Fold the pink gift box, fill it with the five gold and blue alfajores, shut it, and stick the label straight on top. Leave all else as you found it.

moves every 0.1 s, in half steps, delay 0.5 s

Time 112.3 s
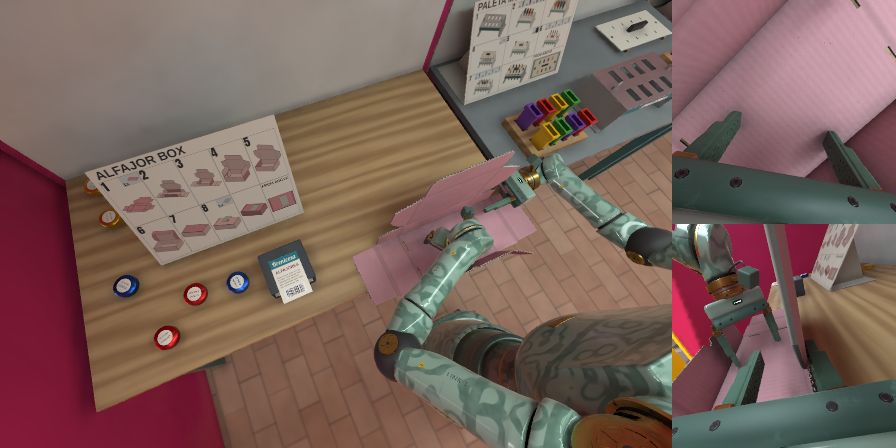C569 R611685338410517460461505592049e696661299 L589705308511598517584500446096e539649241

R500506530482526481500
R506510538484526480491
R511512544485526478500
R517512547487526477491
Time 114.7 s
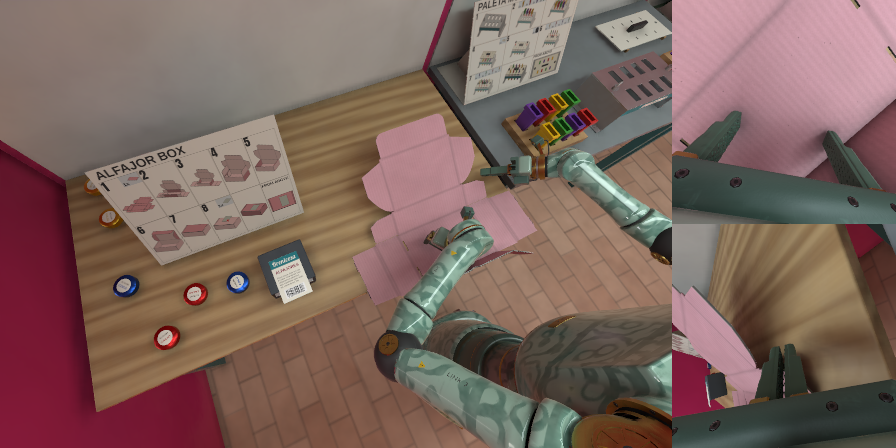C569 R624696368422559522562576519004e711660298 L589705308511598517584500446096e539649241

R507508499486516499500
R501504499
R500502500
hold
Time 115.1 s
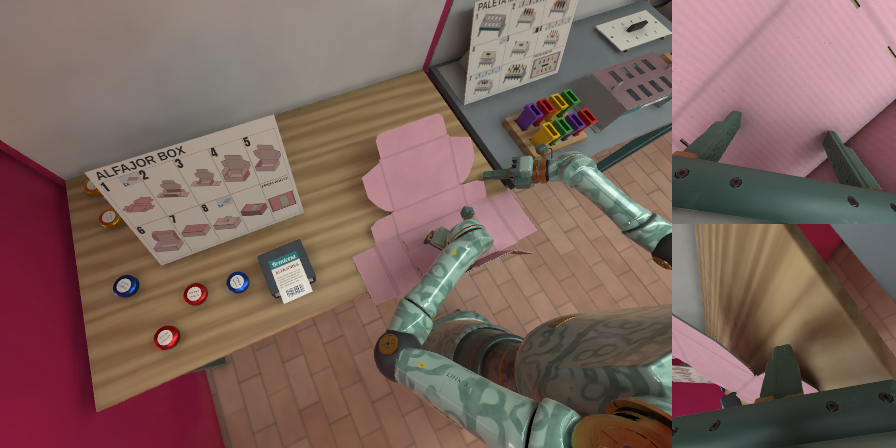C569 R627699366428564526564576491000e712661295 L589705308511598517584500446096e539649241

hold
hold
R500500503
hold
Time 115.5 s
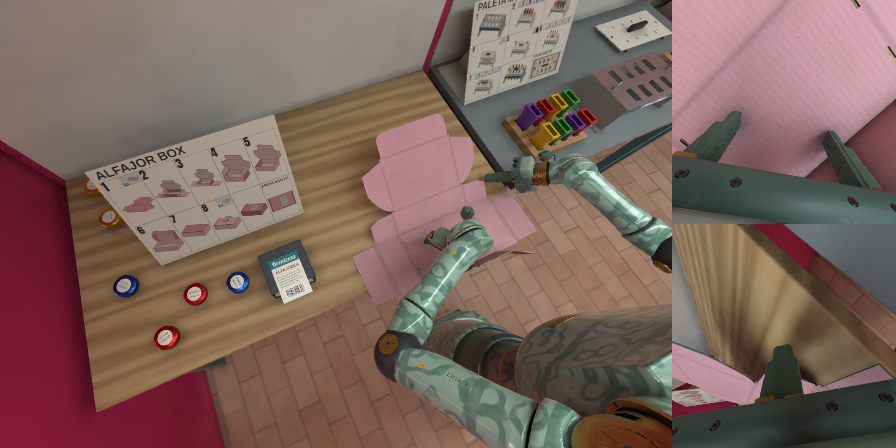C569 R629700365431567527562574475000e712662294 L589705308511598517584500446096e539649241

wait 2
R504508502500494500500
R506512500500490500500
R496510496501484501500
R478502488501478504500
R464496482501472507500
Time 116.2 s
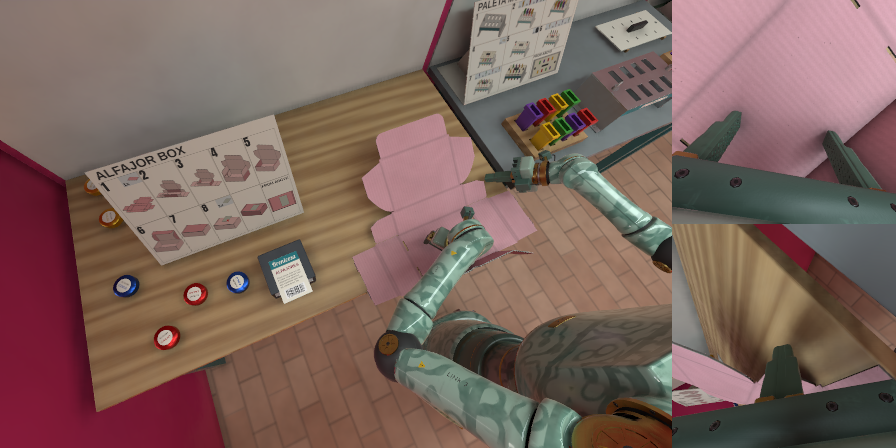C569 R629700366431567527562574475000e712662294 L589705308511598517584500446096e539649241

R460490472501468507500
R475482461501468507500
R484480444498468504500
R494476446500466503500e510496502
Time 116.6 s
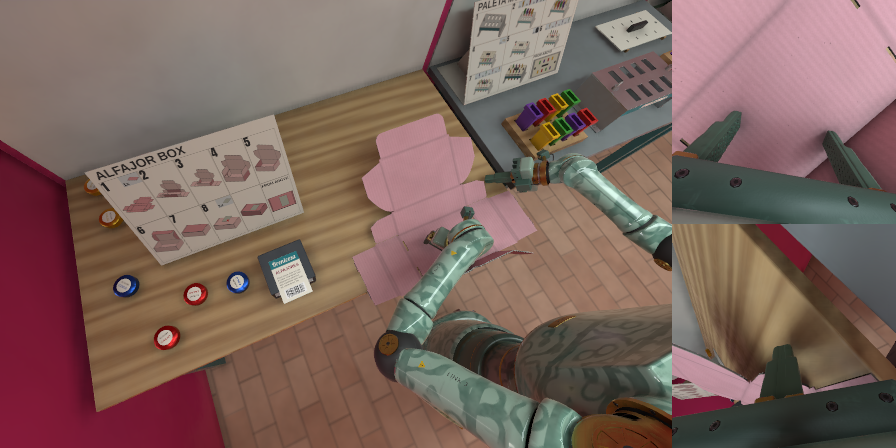C569 R629702365429566523563575480000e713661295 L589705308511598517584500446096e539649241

R496478449500464500500e504494507
R486480453499466499500
R472480455500468494500
R456482459500476492500
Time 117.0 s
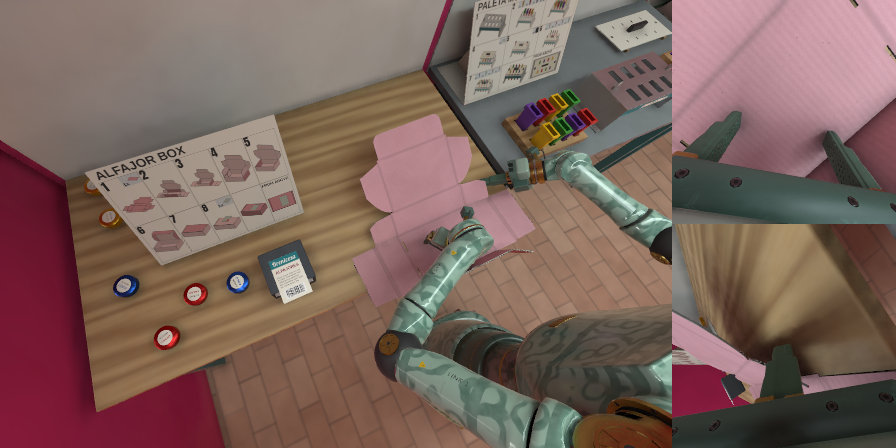C569 R623700360422563507562578495000e711660298 L589705308511598517585500447096e539649241

R446486468500488492500
R440498476500500492500
R443514482500508492500
R451524491502512493500
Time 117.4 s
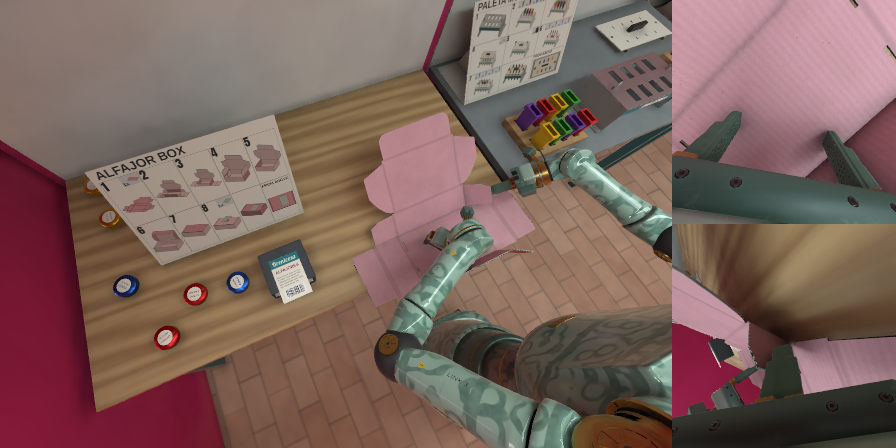C569 R621695348423562488562578510000e711659300 L589705308511598517585500447096e539649241

R459530497502510496500
R467530503502508496500
R476528506500508497500
R487518504
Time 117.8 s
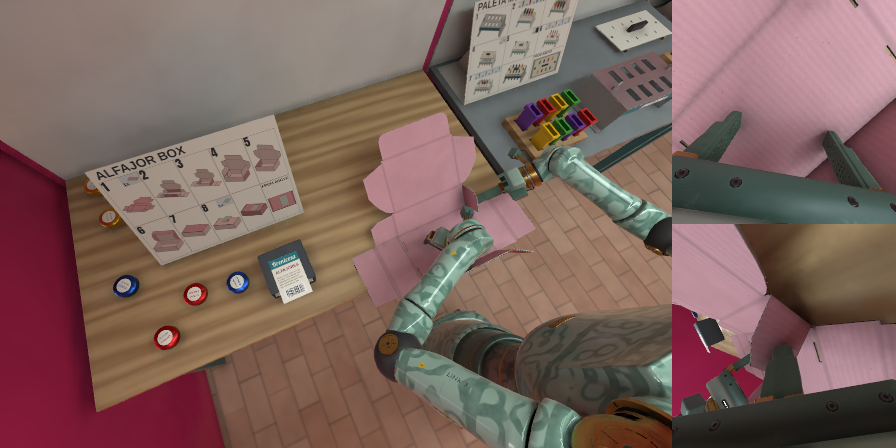C569 R611692341429567481565574517000e704657303 L589705308511598517585500447096e539649241

hold
hold
hold
R524474508500492503500
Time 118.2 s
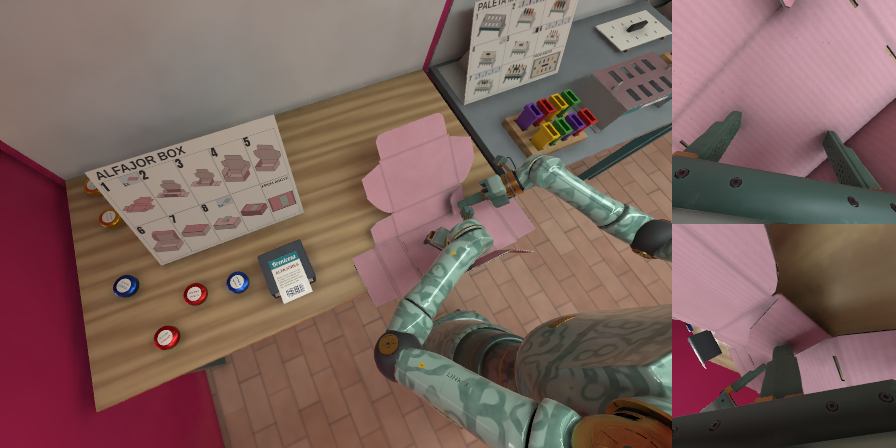C569 R602698340430571486569571513000e697659302 L589705308511598517585500447096e539649241

R553448511500482506500
R578448502500480506500
R590462488498484504500
R597474473497488503500e588496484
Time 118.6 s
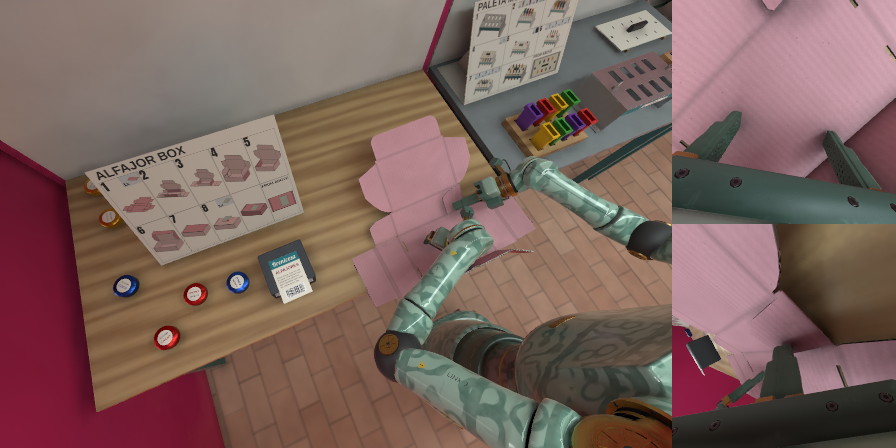C569 R600700340430571488570571512000e695659301 L589705308511598517585500447096e539649241

R598480461497492503500e593496471
R583476445497502500500e594494460
R566470430499510499500
R557466420500516497500
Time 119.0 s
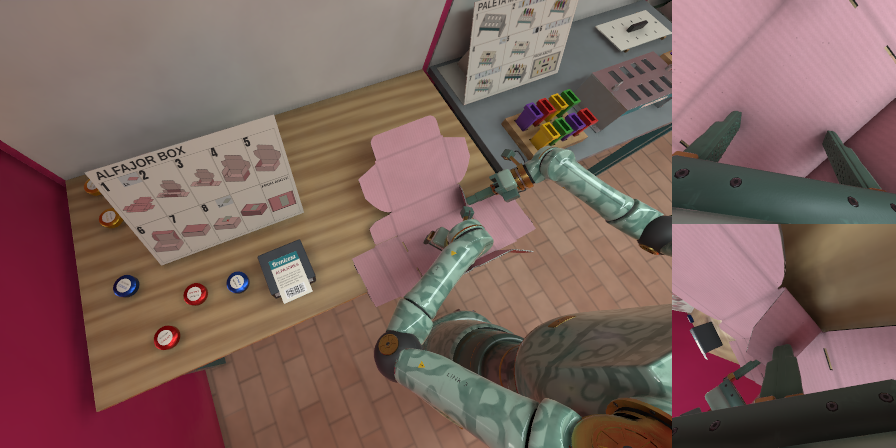C569 R610692341430569482566573518000e704657304 L589705308511598517585500447096e539649241

R554468414500518497500
R549482409499516499500e578482428
R545500404499514499500e566486415
R535520402499510499500e552490409
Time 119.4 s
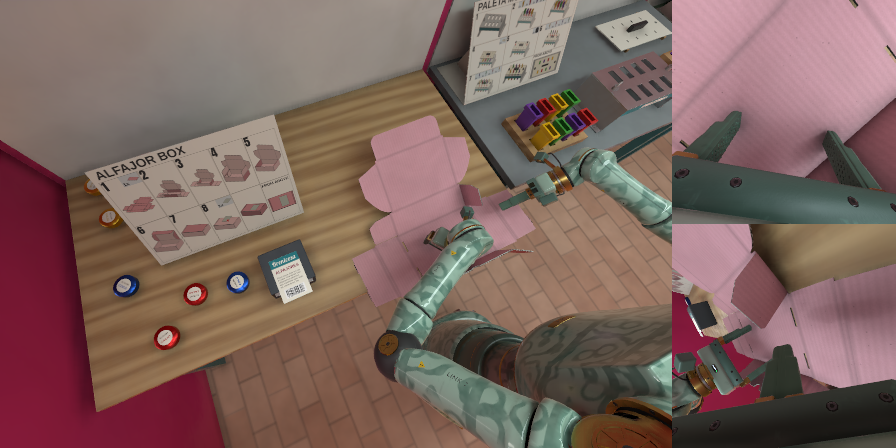C569 R629687333430568479565573520000e724656298 L589705308511598517585500447096e539649241

R522540409e532498411
R497566438499496501500
R477582478500490500500
R475568523499490499500
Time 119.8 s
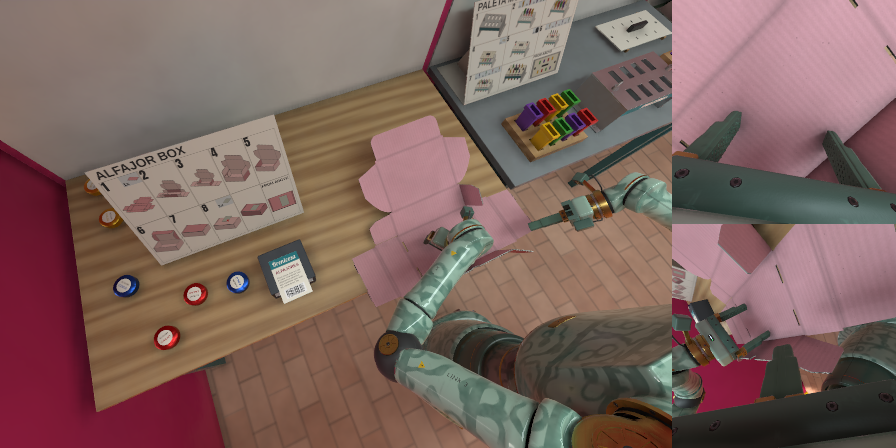C569 R641681315429569488568572512000e742652285 L589705308511598518585500447096e539649241

R484542556499492499500
R487516575500494500500
R483498579500494500500e465508557
R470490571500490500500e454510562
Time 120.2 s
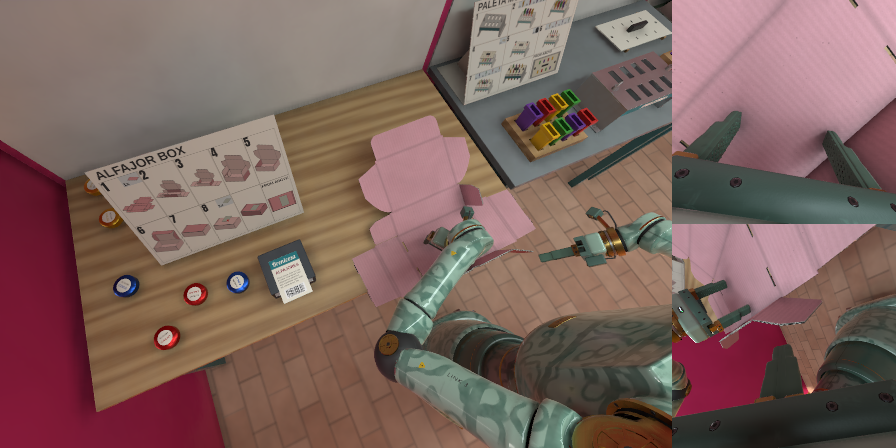C569 R646689297429569490569572510000e749652267 L589705308511598518585500447096e539649241

R455488558500486500500e444510566
R441490536501480499500e434510561
R433492516501478499500e429510552
R431498490500478500500e434512534
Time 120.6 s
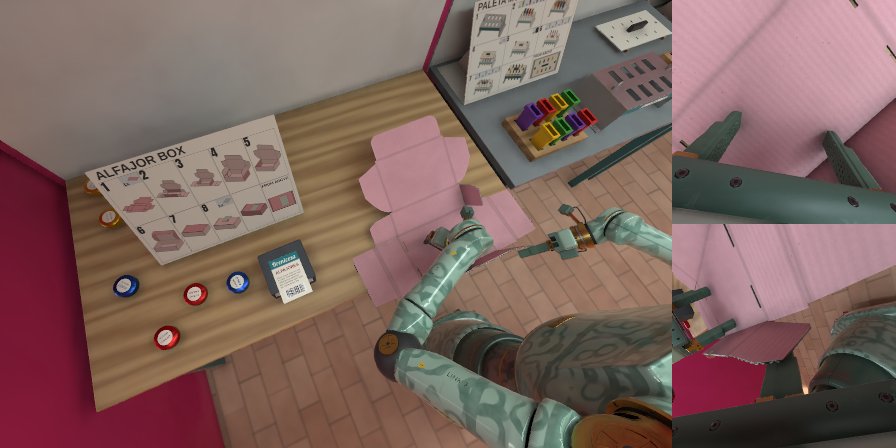C569 R641700306430569485568572514000e741657275 L589705308511598517585500447096e539649241

R436504472500480500500e440514517
R446508460500484500500
R459510456500488500500
R476512457500492500500
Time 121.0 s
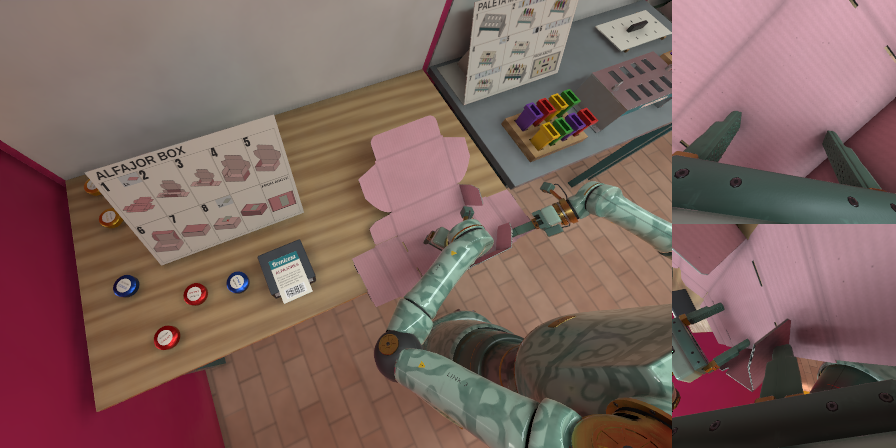C569 R632698318432570478566572522000e729659288 L589705308511598517585500447096e539649241

R490510463
R495506477
hold
hold
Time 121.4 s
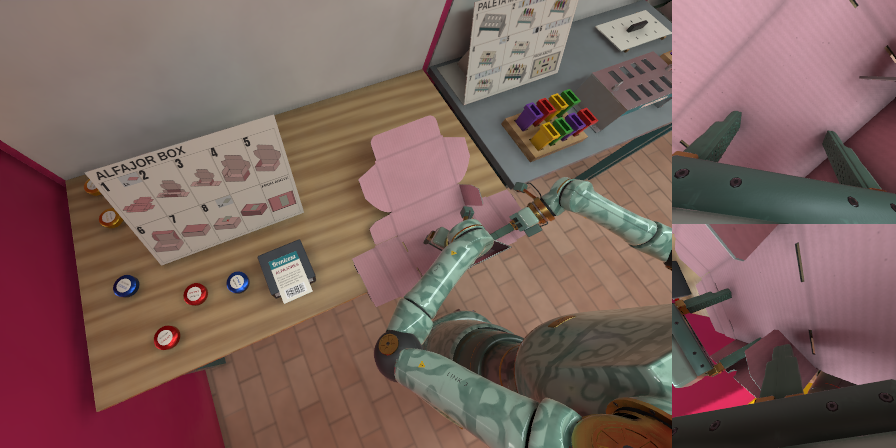C569 R619698313436570468562572531000e716662293 L589705308511598517585500447096e539649241

hold
R510484534500498500500 L500500500500498500503
R521464565501498499500 L499488501500496500466
R530444568505500490500 L490486507499484499500
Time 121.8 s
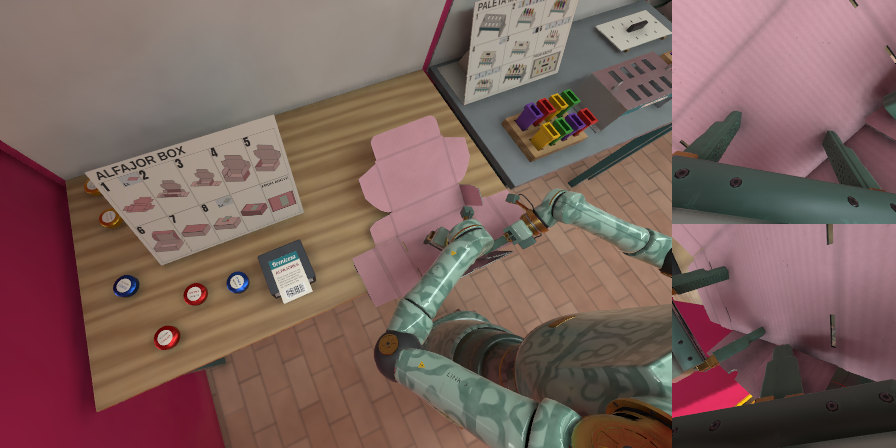C569 R615700305437570466561572534000e714663290 L589705308511598518585500447096e539649241

R533434554512500481514 L477488505496472498460
R519442532518494478508 L462494494489468494476
R498458513522486480500 L450498484482470489465
R482476501523478484507e460484534 L441500478481470488500
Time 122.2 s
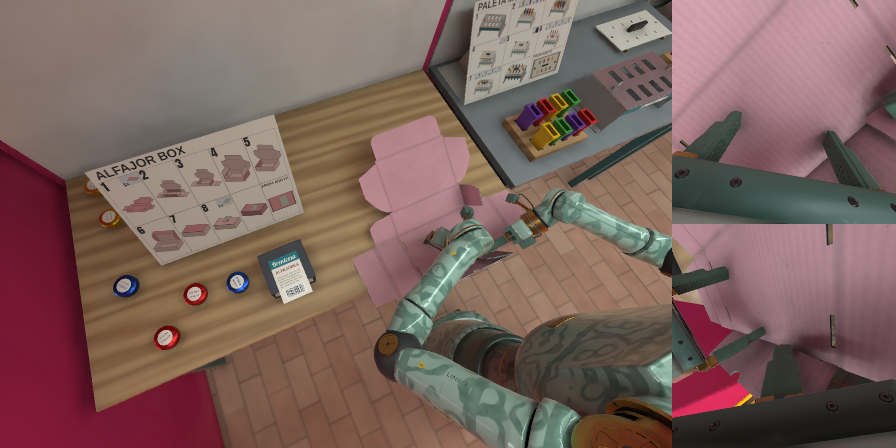C569 R616699307437570465561572534000e715663292 L589705308511598517585500447097e539649241

R475488496525474488516 L443500477481472488485
R472494493524472491500 L446500477481472488500
R470494495523472492524 L450498481482472487495
R470496495523472492500 L457498483488470484500
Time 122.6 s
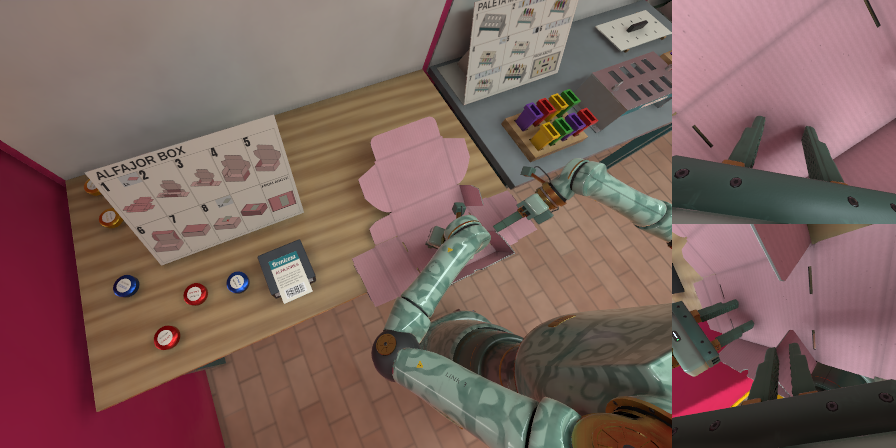C569 R622687319446579470568562540007e716654305 L585703308511598515592496462043e537648241

R469496493523470492508 L462500486495468483500
R469496493523470492500 L467502485501468483500
R469496493523472492508 L469500487505470482500
R470496495523472492500 L472502488506470480500
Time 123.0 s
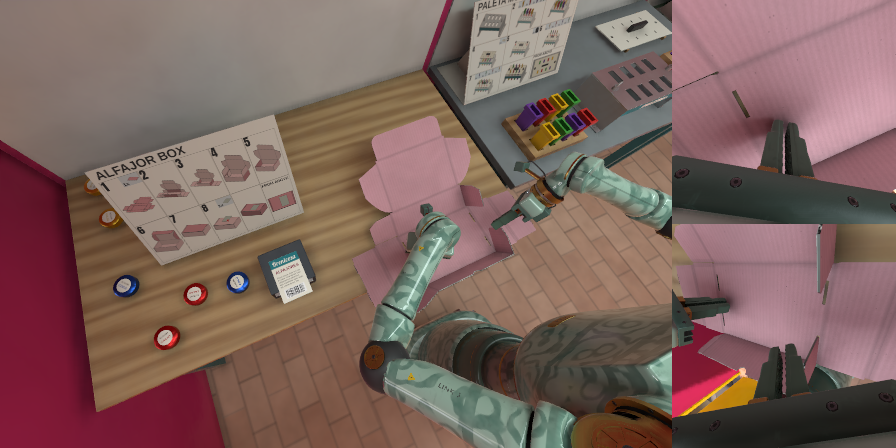C569 R617683319459588477564546562006e708651311 L572703304518598504597483485005e531644236

R470498497523472492509 L472502488505470479500
R469498496523472492500 L471500486505468482500
R469502493523472492524e455496495 L471498486505468482500
R473522492521474494500e464508484 L471498489506470480500
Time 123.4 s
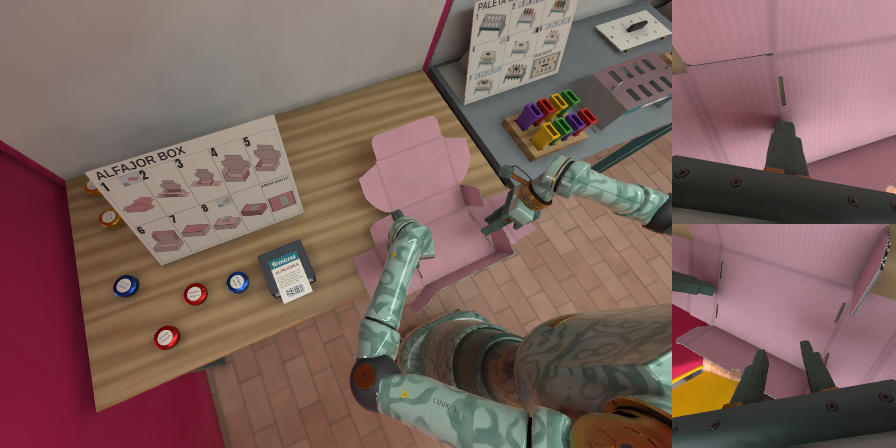C569 R610683318468594485550530581038e697649314 L564703300529596504595471508000e527642229

R479548492517478495516 L469498493505470482500
R491570490510488496500 L469498496506468483500
R502580487 L469498499508468485500
R508574485 L466500504510466488500
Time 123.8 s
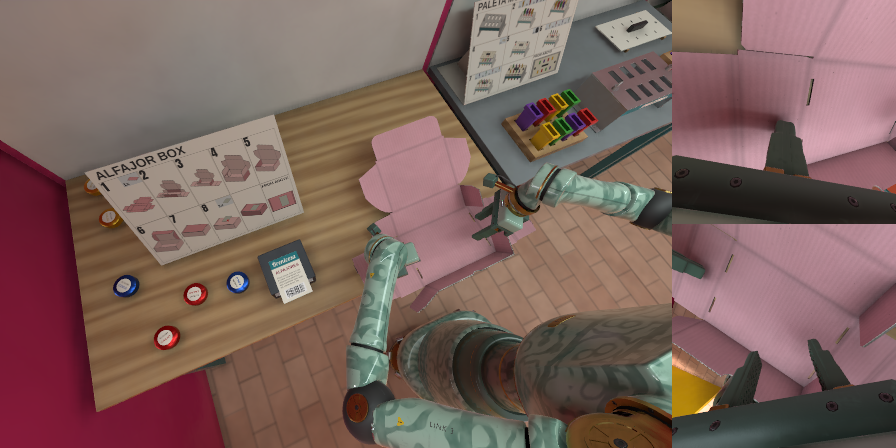C569 R604682317476597495533513594055e688646316 L557703298540590516586457528000e523641219

R508560488 L467498509512466489500
R505546493 L467498511512466489500
R503532497 L467498511512468489500
R501516499 L467500511512468489500
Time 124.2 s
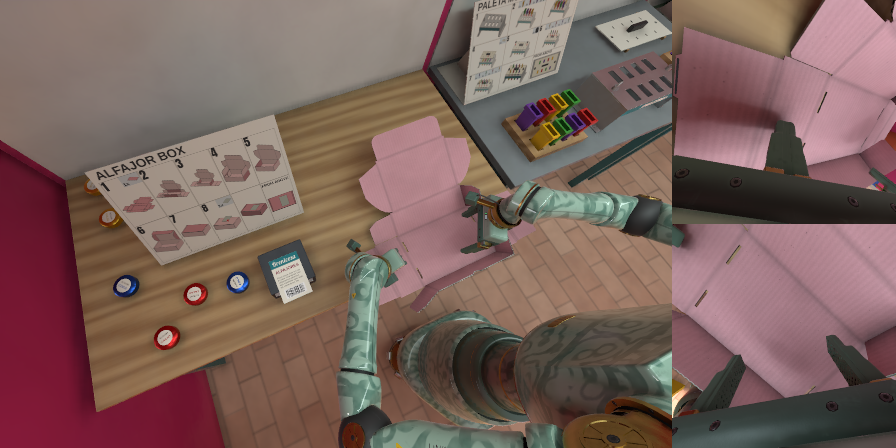C569 R599691315481598504518500598096e682649312 L551702296547583530571445544000e522639210

R503514497500500500500 L467500517512468489500
L464500550509470492500
L464500582506476497500
L462500598504478499500
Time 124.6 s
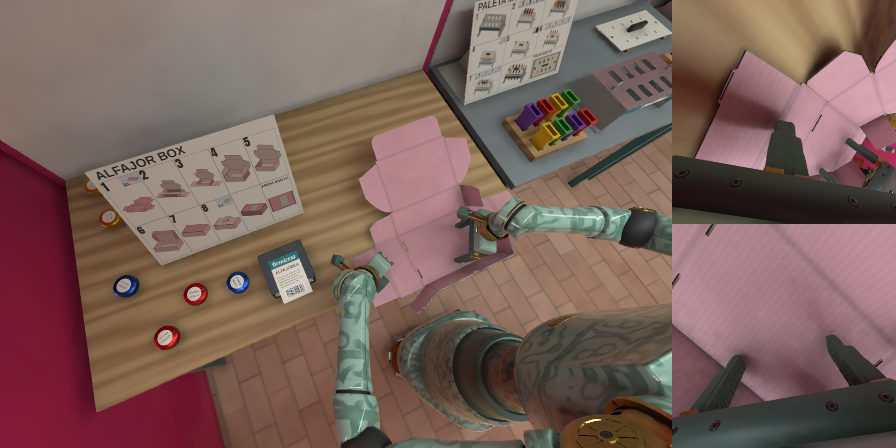C569 R600705313481598504518500598096e683654307 L543702298544576548553435555000e522639203

L465498595504482499500
L489498565504498499500
L517500533504514499500
L539498516504526499500
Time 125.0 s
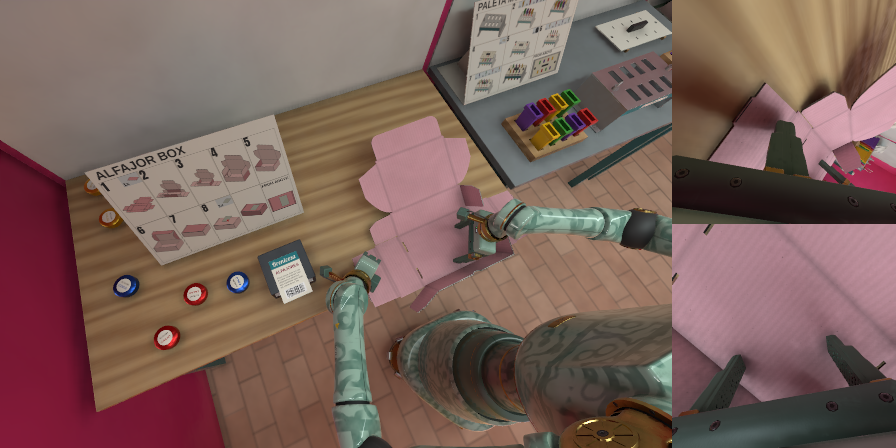C569 R600705313480598504518500598096e684654307 L536702303537569563534427560000e524641201

L548492508507532499500
L548478491507532496500
L553472472504532496500
L555478465500536497500
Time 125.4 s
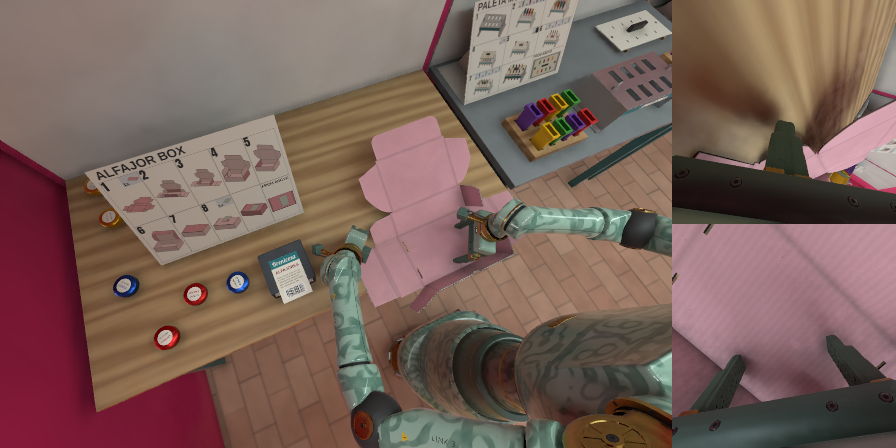C569 R600705313480598504518500598096e684654307 L530702321531566568526425560000e528646216

L555488468497538500500
L549478482499538501500
L551476488496534504500
L558480504494524505500
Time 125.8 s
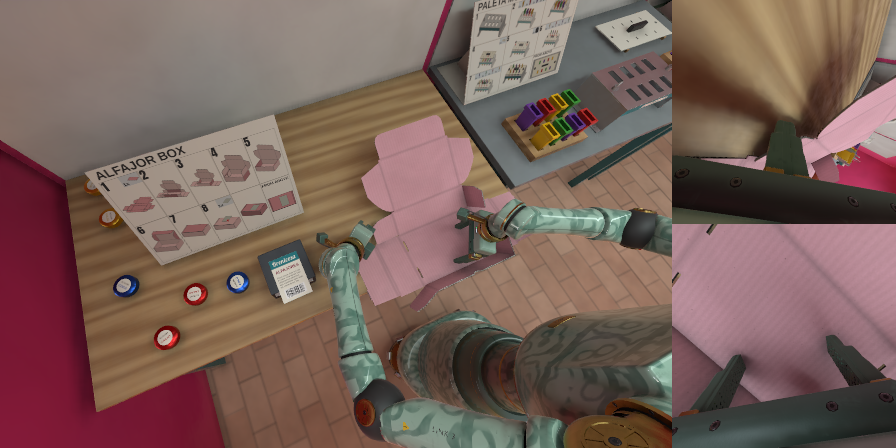C569 R600705313480598504518500598096e684654307 L537699322545562564536422550000e529647219

L562488519494514505500
L558502531494502505500
L552514533495492507500
L541522530497488506500
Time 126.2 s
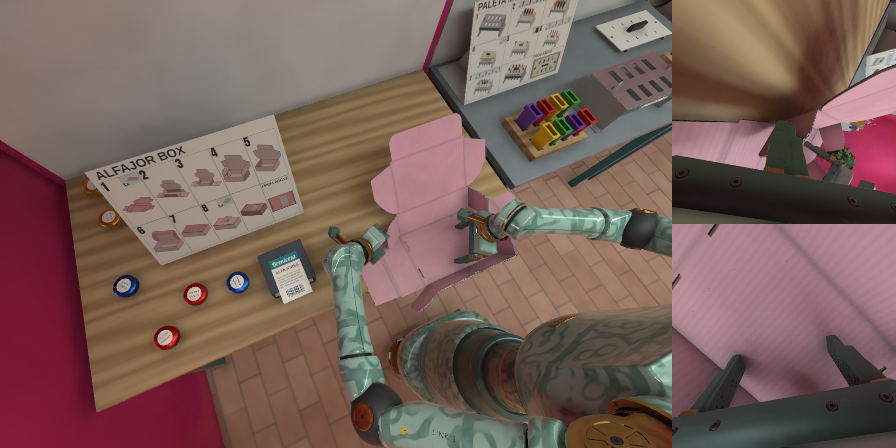C569 R600705312480598504518500598096e684654307 L547694316560562551548421539000e527645219

L530528527496490504500
R499514501 L523532525497492503500
L518530522499494501500
L509520513499496501500
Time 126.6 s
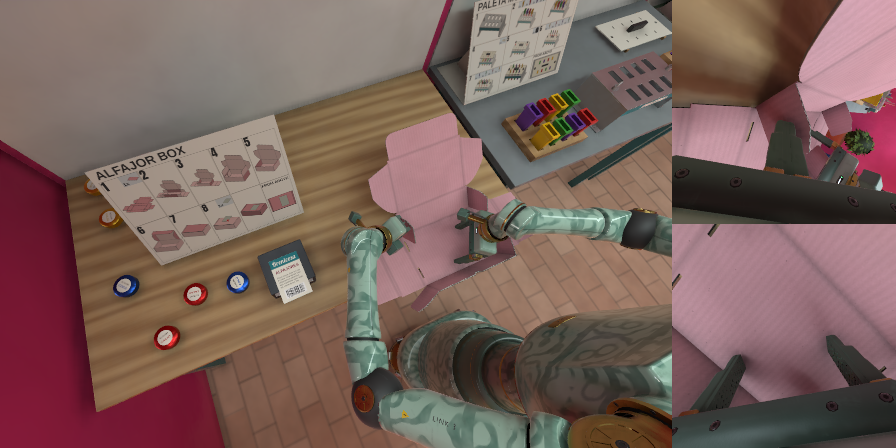C569 R600705312480598504518500598096e684654307 L560692319562567541556426537000e528645225

hold
hold
hold
hold
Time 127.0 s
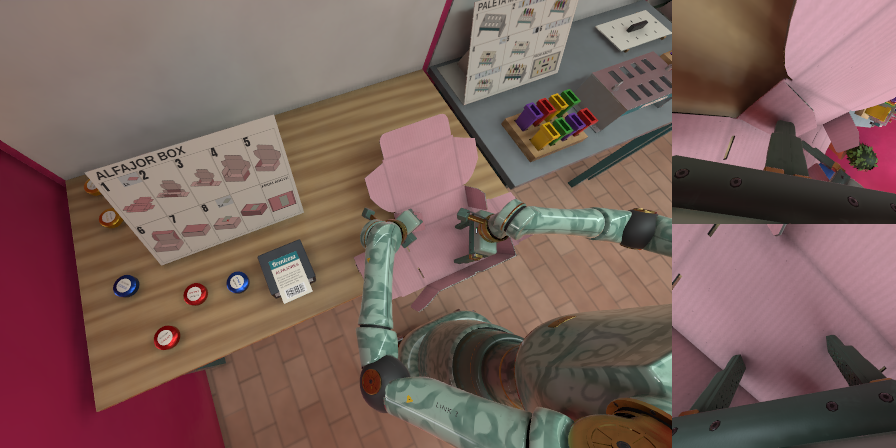C569 R600705312480598504518500598096e684654307 L567697325557570544555429543000e532648230

hold
hold
L500502503
hold
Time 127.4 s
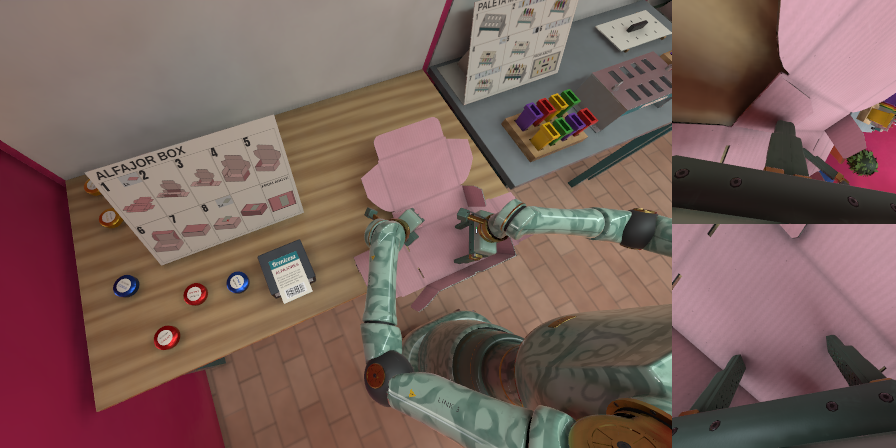C569 R600705312480598504518500598096e684654307 L569699327555571544555429544000e534649231

hold
L475474491503508497500
L453450475503516494500
L444448454503518494500
L452458436502516496500
L458472416502514496500
L466484404
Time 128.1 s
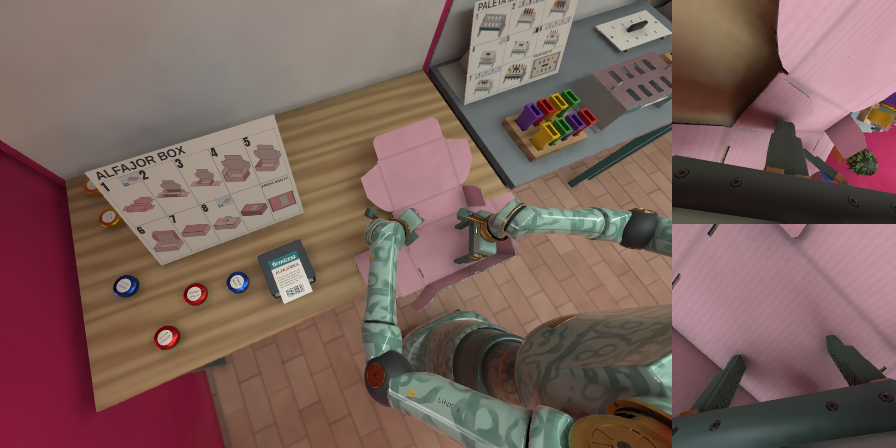C569 R600705312480598504518500598096e684654307 L569700327555571544555429544000e534649232

L481484400500502500500e474470401
L500478400499494501500
L514472403499488501500
L522472409497484500500
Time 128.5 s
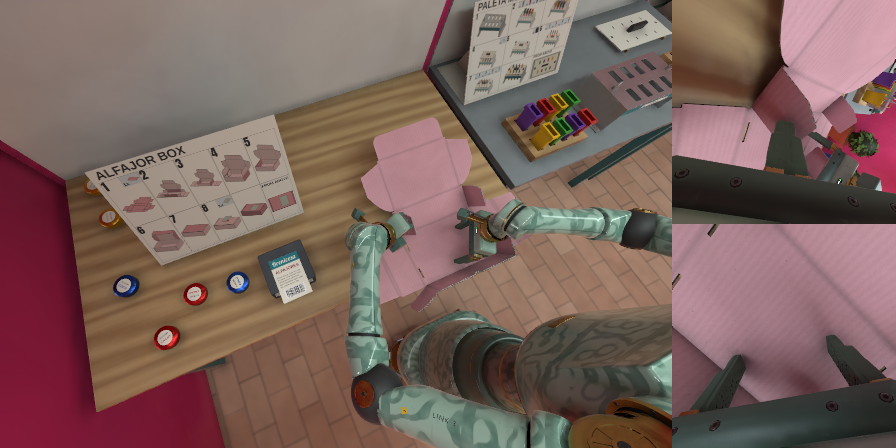C569 R600705312480598504518500598096e684654307 L559690318562568539557427536000e526643224

L528476409497484500500
L533482407499484501500
L540498408499488501500
L547518416499492499500
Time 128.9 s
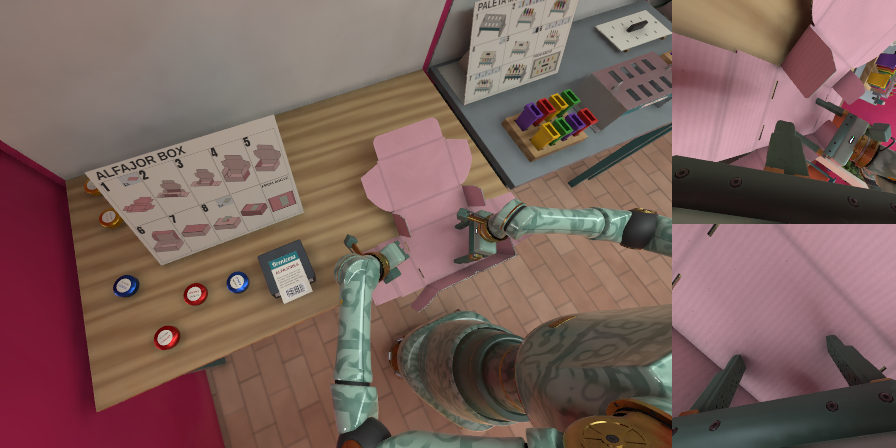C569 R600705312480598504518500598096e684654307 L555685297562568539558426536000e520636204

L548544440
L542566466499504499500
L524578500500510500500
L505574528500512500500
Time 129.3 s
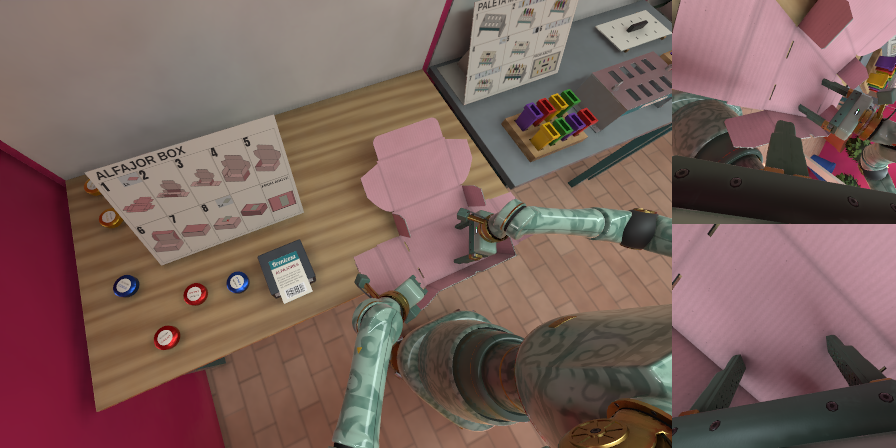C569 R600705312480598504518500598096e684654307 L561680277556569546554428544000e515616186

L480548546500510500500
L461520555
L454502562499504501500
L461500566497506500500
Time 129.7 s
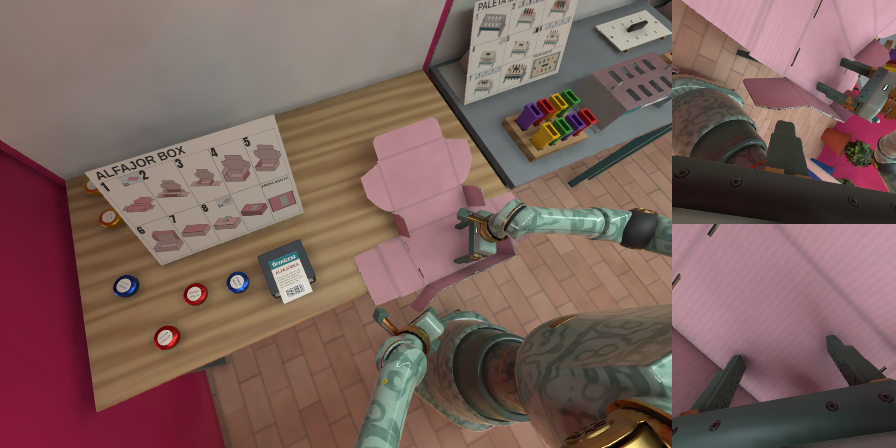C569 R600705312480598504518500598096e684654307 L570689263555569547552428545000e515611182

L480492570499512499500
L502488567499516501500
L523488563500520503500
L539490557501520501500
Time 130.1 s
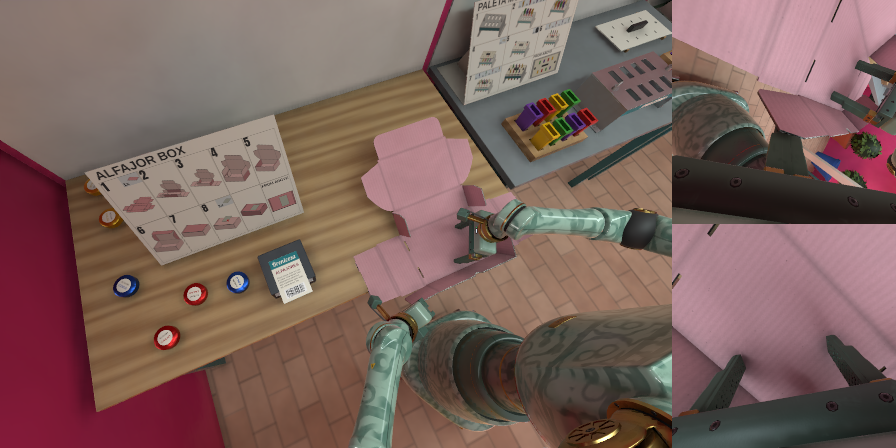C569 R600705313480598505518499598096e684654307 L568699271558569544555427541000e521628184

L554496540500520500500
L561504525500518500500
L560508509500516500500
L551510496500512500500
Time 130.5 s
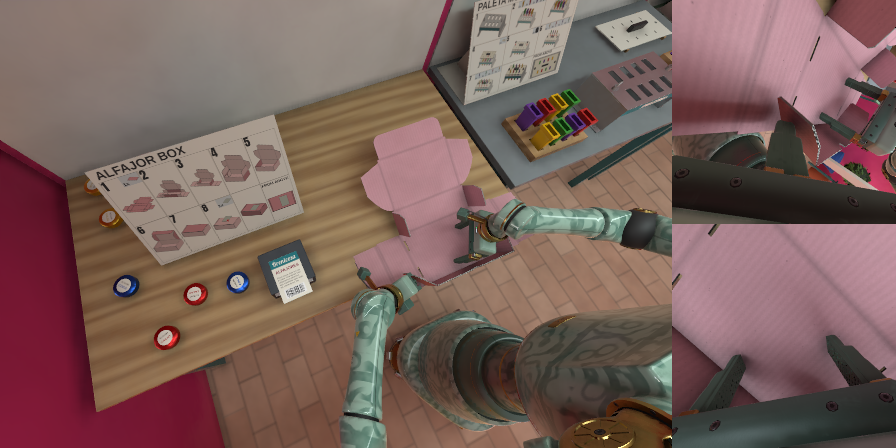C569 R600705313480598504518500598096e684654307 L564698285562569538558428537000e522637196

L542512486
L535512482
L519506488
hold
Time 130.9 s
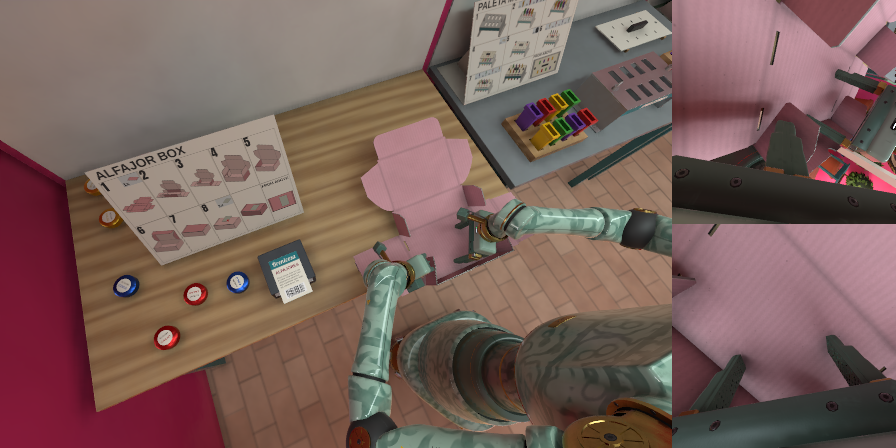C569 R600705313480598504518500598096e684654307 L574697294566569528564428527000e526644209

hold
hold
L471484513500504500500
L445466526499504501500
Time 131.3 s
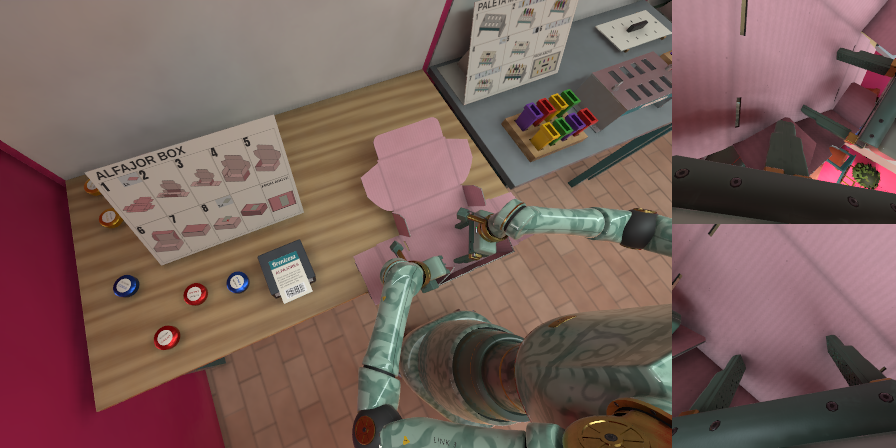C569 R600705313480598504518500598096e684654307 L584699292568570525565428524000e528647210

L435454527497500511500
L441448519492498521500
L450448511488494528500
L459452508487492531514
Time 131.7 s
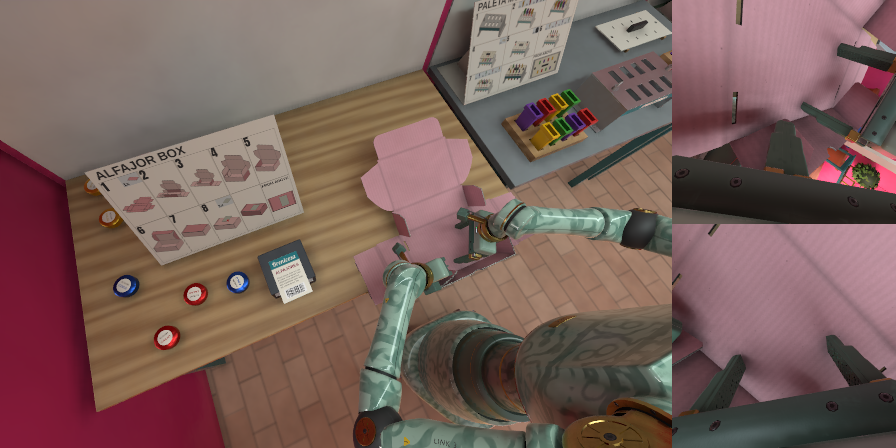C569 R600705313480598504518500598096e684654307 L585699292568569525565428524000e528647210

L463456513486494532506
L464464520483496529505
L469478534479498527500
L477492546475502523509
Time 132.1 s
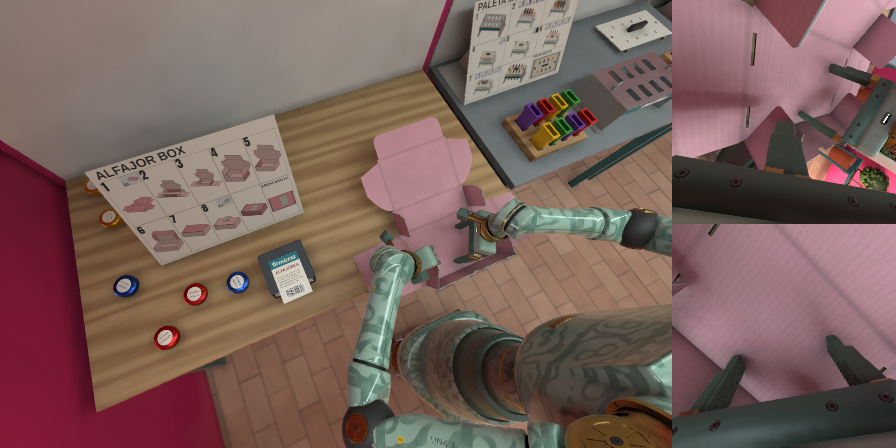C569 R600705313480598504518500598096e684654307 L573690296562575522571434525000e522640214

L482500554472504523500
L485500557471504521509
L486498559471504521500
L486500559474504522505
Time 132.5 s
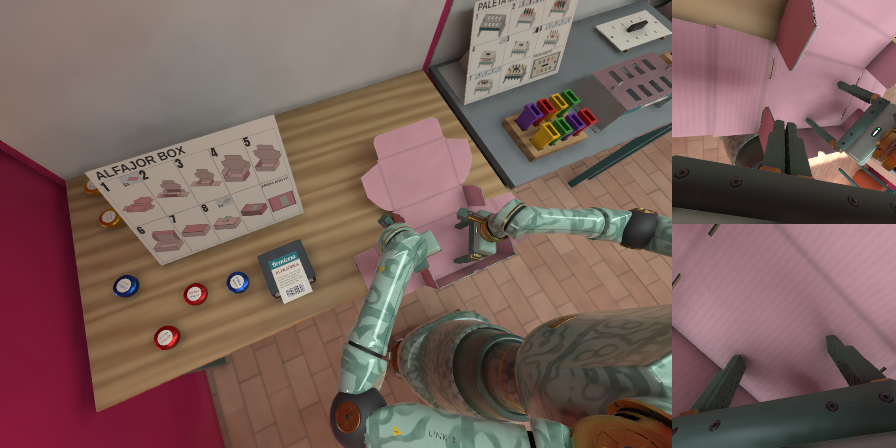C569 R600705313480598504518500598096e684654307 L564681299542589516582455535011e518632221

L488514549475504520500
L493530537480504516496
L501544516488502511500
L509556498
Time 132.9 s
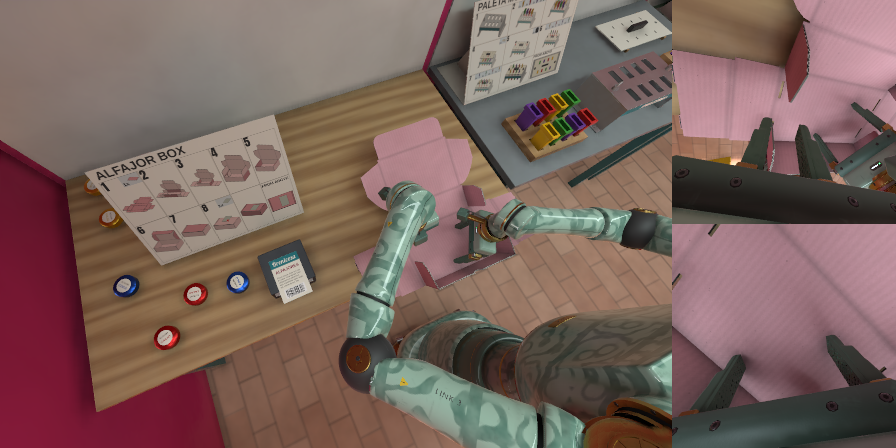C569 R600705313480598504518500598096e684654307 L560680309526596497589477540029e523628243

L509560489500502500496
L508554488
L505532493503500500496
Le502514493
